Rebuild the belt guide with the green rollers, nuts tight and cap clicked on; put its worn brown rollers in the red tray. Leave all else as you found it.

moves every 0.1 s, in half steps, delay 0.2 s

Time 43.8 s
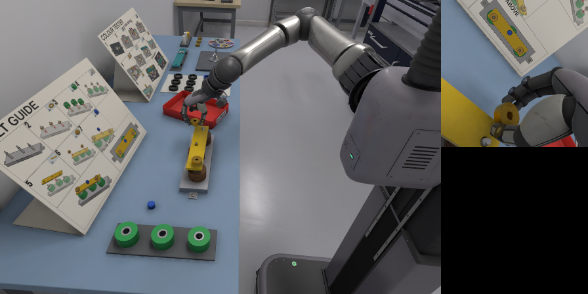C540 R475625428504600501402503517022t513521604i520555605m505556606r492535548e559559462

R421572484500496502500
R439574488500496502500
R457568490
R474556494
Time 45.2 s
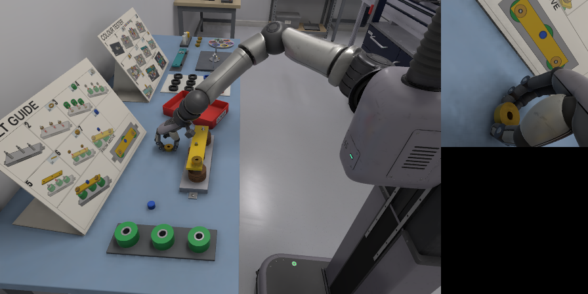C540 R457647425503600501401503514023t512520604i520555605m506556605r492536547e539566450

R505478494t500497500i500504500m500504500
R509458489500504500500t500493500i500509500m500509500r500499502
R519434474500510500500t500494500i500509500r500499504
R530422457500518500500t500496500r500499504
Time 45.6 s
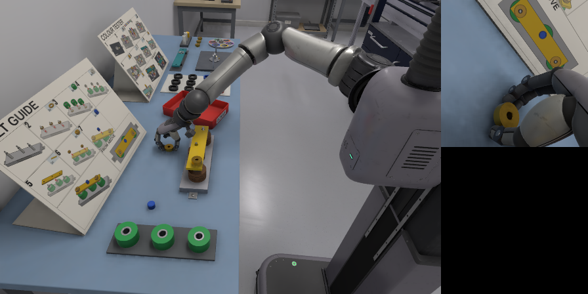C540 R458646425503600501401503514030t512517604i520558605m506560606r492536547e540565451

R544418436500526500500r500499505
R556424423500534500500r500499505
R563432412502538500500e486466479
R567442406502542500500
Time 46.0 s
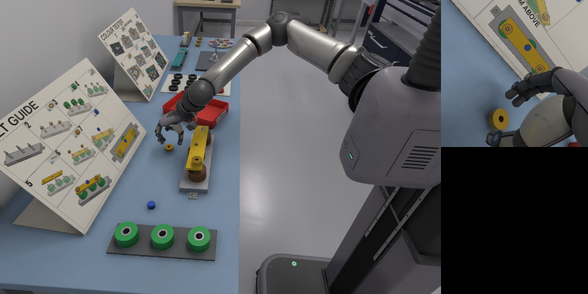C540 R464633417503600500403503526042t512512604i520566605m506567606r492534552e542558451

R571454404500544500500r500500501
R571464406500544498500
R564484416500538498500
R553502429500530498500
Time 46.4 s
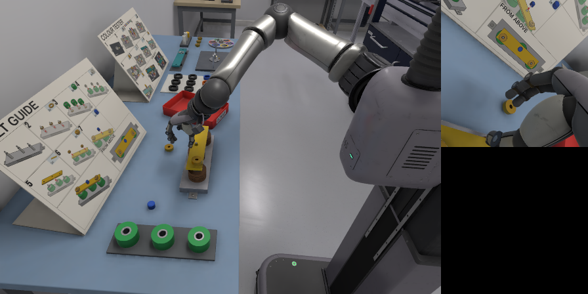C540 R476623402502600499413502549042t512512604i520566605m506567606r492534555e537552444

R532524455500518500500
R516534477
R505534492
R502526498
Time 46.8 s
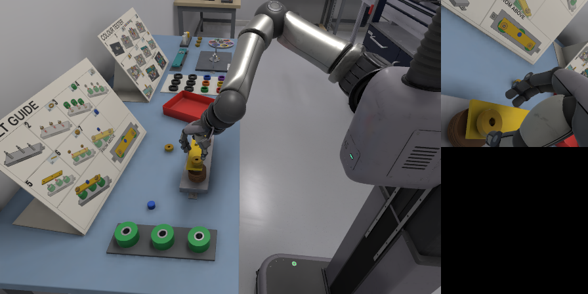C540 R485624391502600499422503563042t512512604i520566605m506567606r492534555e531552436

hold
hold
hold
hold
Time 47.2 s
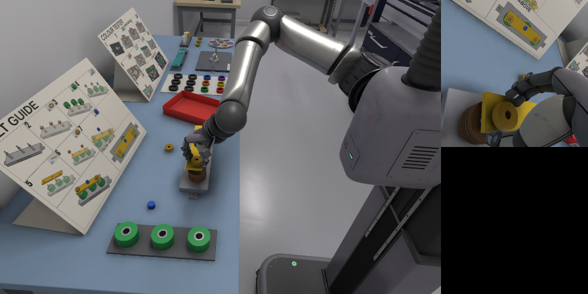C540 R485628391503600499423503563042t512512604i520566605m506567606r492534555e530553436

R502500498t500509500i500492500m500491499
Rt500512500i500488500m500487499
R502502498t500512500i500488500m500487500
Rt500506500i500495500m500495500
R502500498t501503499i499498499
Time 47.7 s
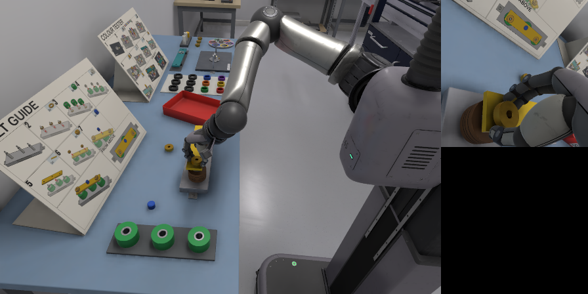C540 R485629391502600499423503563024t512520605i520557606m506557606r492534555e530554436

R502500498500494498500t502514496i498493498m499493497r500500498
R502500498500454498500t503524491i498488496m499488494
R502500500500410500500t503527490i498486496m499487494r500500497e548502563
R502498500500376500500t503527490i498485495m500486494
R502498498500372500500t501520494i499489497m500490497
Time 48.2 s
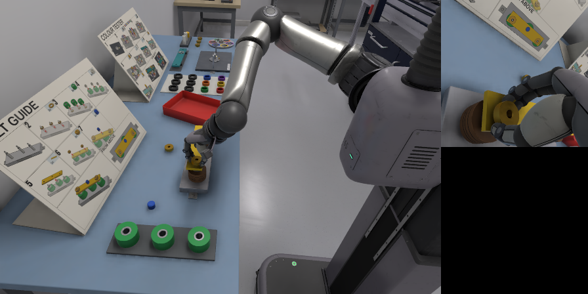C540 R485629391504600499414503552021t513522604i520556605m505556605r492534553e533553440

R500496498500408500500t500507498i500496499m500497499r500500501
R500494496500452502500t499499500i500501500m500501500
Rt500498500i499502500m500502500
R498496498500500500500t500497500i499503500m500503500
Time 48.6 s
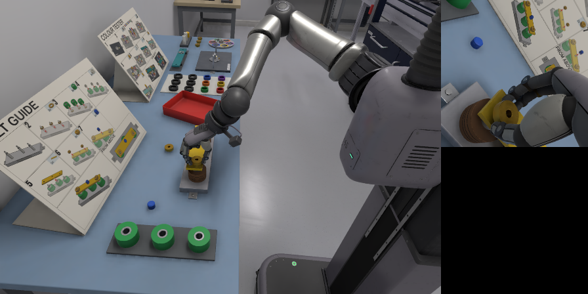C540 R483629390503600502401503488022t513521604i520557605m505556605r492534553e542553450

R492498499500516500500t500496500i500504500m500504500e491506493
R484500498500528500500t500487500i500512500m500513500r500500501e481508486
R486502497500526500500t499483500i500514500m500515500r500500502
R492500497t500485499
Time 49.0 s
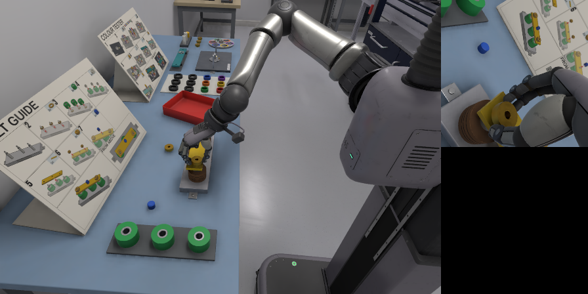C540 R482628390503600501401503490031t513517604i520561605m505560605r492534553e541554449

Rt500495500i500506500
hold
Rt500503500
R498500498
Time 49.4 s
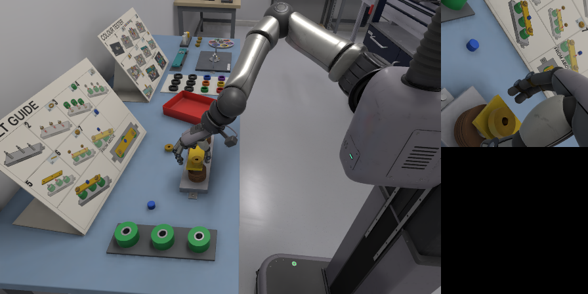C540 R481628390503600501400503499059t513502604i520574606m505574605r492534555e540554448

R490500499
R482498500
R479498510
R478498520
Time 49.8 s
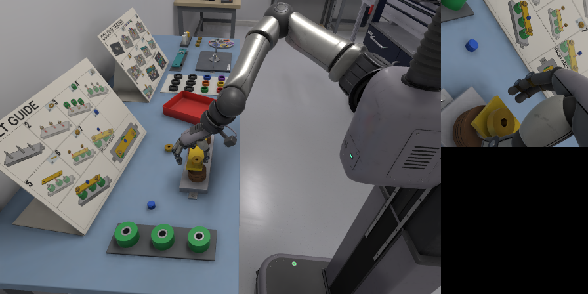C540 R479628390503600501400503499057t513505604i520574606m505574605r492534555e539554447

R472498523
R462498516t499504501
R458498500t498506501
R462500482t500508501
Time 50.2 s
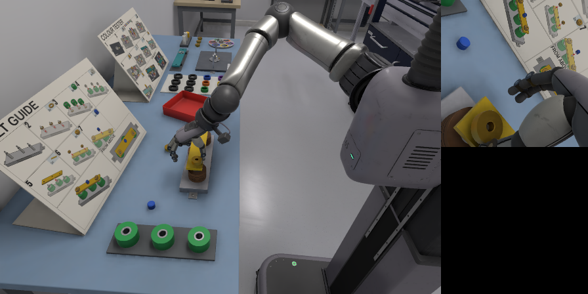C540 R475628394503600501400503499062t512499604i520574606m505574605r492534555e540554448

R475500467t503508501
R490498459t505507501
R508498459t506504500
R526498464t507501500
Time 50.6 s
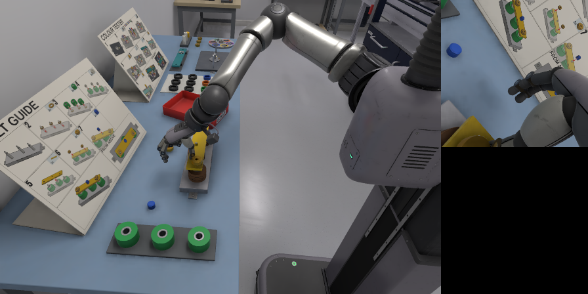C540 R470628390503600501400503498053t508508605i520574606m505574605r492534555e536553443

R538498480t506497500
R540496498t503495500
R536498518t501493500
R529500531t497491500e529508535
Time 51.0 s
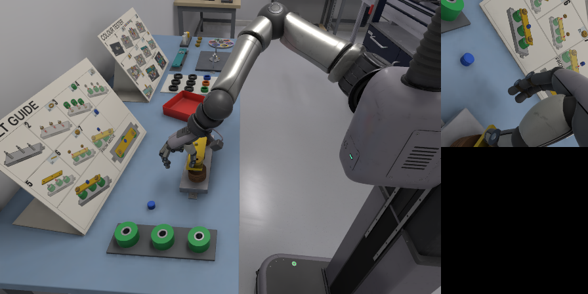C540 R474628386503600501400503498049t517512605i520574606m505574605r492534555e535553443

R512502539t494491499
R494502540t493493499
R475502532t492497499
R464500519500500500500t492502500
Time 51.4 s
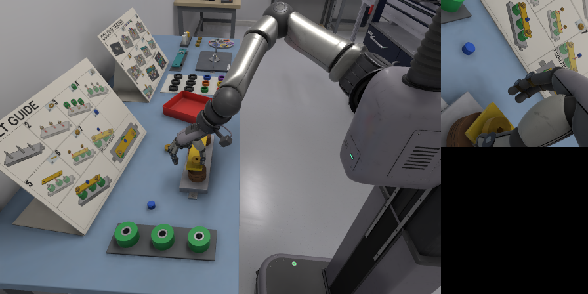C540 R477628391503600501400503499062t518500604i520574606m505574605r492534555e540554448

R458498500t493504500
R462498482t497505500
R475498467t500505500
R492498461t502504501
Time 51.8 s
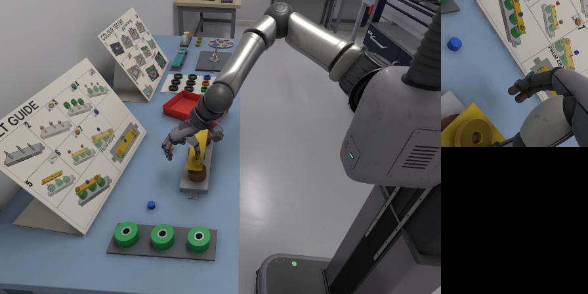C540 R471628393503600501400503499060t508501604i520574606m505574605r492534555e538554446

R510498461t505503501
R525498466t506500501
R538498480t507497501
R547498494t507494500
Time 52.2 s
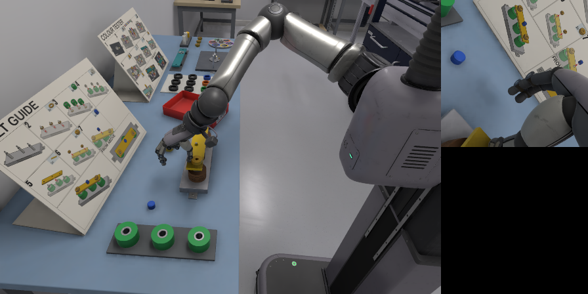C540 R470628387503600501400503498051t508511604i520574606m505574605r492534555e535553442

R543500514t505490500
R533500529t500488499e527508533
R514500540t496489499
R496500538t495492499
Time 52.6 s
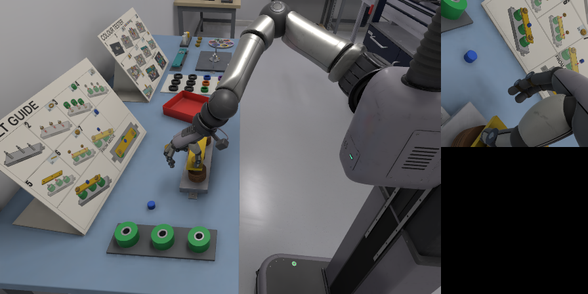C540 R477628388503600501400503499054t518507605i520574606m505574605r492534555e537553445

R477500530t493497499
R464500517t492502500
R460500500t493505500
R462498482t497507501
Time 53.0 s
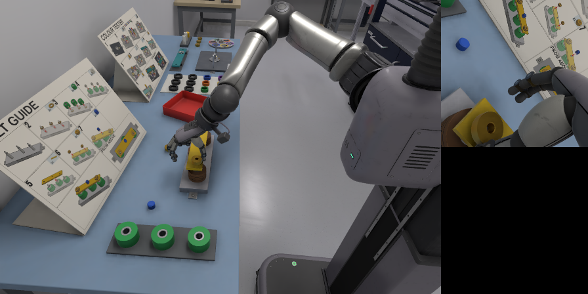C540 R475628394503600501400503499065t513496603i520574606m505574605r492534555e540554448

R475498465t501507501
R490498457t504507501
R510500457t507506501
R525500464t510502501
